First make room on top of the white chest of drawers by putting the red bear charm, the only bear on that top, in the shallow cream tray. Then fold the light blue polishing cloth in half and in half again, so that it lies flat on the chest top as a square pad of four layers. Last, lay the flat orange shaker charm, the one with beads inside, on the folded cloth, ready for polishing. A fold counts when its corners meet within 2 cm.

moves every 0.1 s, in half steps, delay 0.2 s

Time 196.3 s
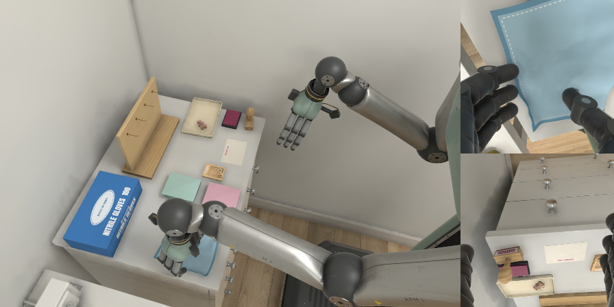C553 R554693425475597506475500403126t500425645i523574647m500574647r477574647e647673394 L479715329500600500561500579041t500533645i523475647m500474647r477475647e563659300

L502516499500472500500t500487500i500506500m500505500r500506500
L502514499500480500500t500493500i500506500m500506500r500505500
L502514499500488500500t500493500
L502518499t500496498i500503499m500503499r500502499
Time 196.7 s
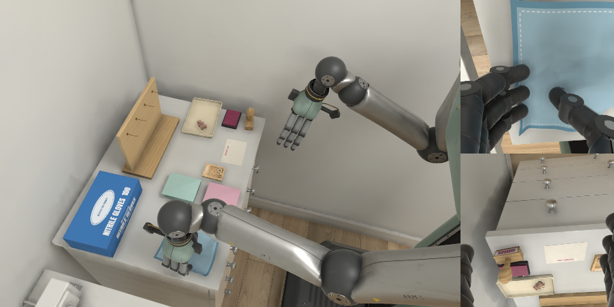C553 R554693425475597506475500403126t500425645i523574647m500574647r477574647e647673394 L479718329501600500539500592016t500519646i523484647m500486647r477485647e562658301

L503516500t500497500m500501500r500501500
Lt500499500
hold
Li500500501
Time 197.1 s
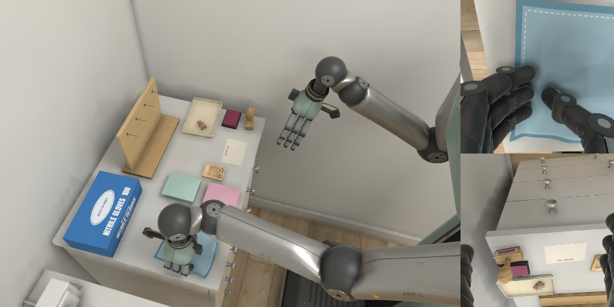C553 R554693425475597506475500403126t500425645i523574647m500574647r477574647e647673394 L479721329500600500534500594006t500513645i523489646m500489646r477489646e562658303

hold
L503506498500506500500
L503506498500518500500
L504506499500526500500
L506506498500532500500
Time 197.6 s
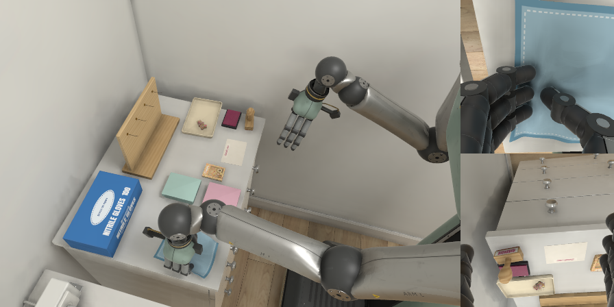C553 R554693425475597506475500403126t500425645i523574647m500574647r477574647e647673394 L479721329500600500536500593005t500512645i523490646m500489647r477489647e562658303

L506504498500534500500i500499500
L506504498500536500500r500499500
L506504498499536498500
L506504498499536498500
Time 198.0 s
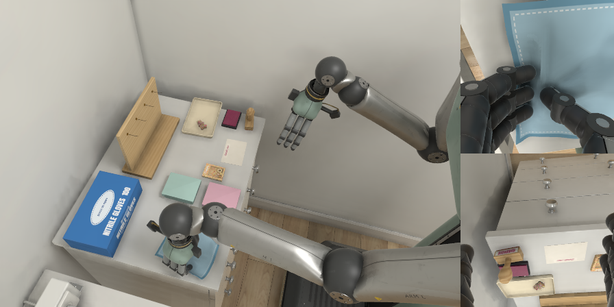C553 R554693425475597506475500403126t500425645i523574647m500574647r477574647e647673394 L479721329500600500555500583005t500512645i523489647m500489647r477490647e564659302

L506504498500536500500
L509504498500536500500
L512504499500536500500t500502500
L516504501502536499500t500502501
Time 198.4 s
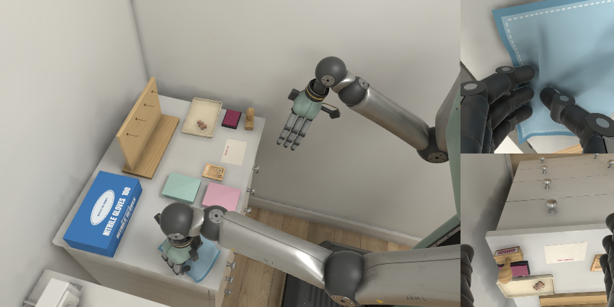C553 R554693425475597506475500403126t500425645i523574647m500574647r477574647e647673394 L479721329500600500575501566005t500512645i523489646m500489647r477489646e564660301

L517504502500536497500t500503501
L518504504499536498500i500500501
L520506503500536500500
L520506500500536500500
